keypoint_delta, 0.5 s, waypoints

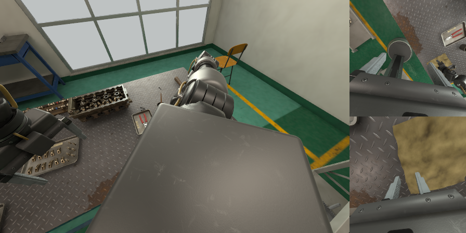R 10 754 424, -1 100 0, 86 0 51, 40. L -288 300 103, 0 100 0, 32 0 95, 110. Camera 832, 0 79 61, 100 0 0

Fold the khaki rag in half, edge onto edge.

R498516500509500505491500495 L500499500
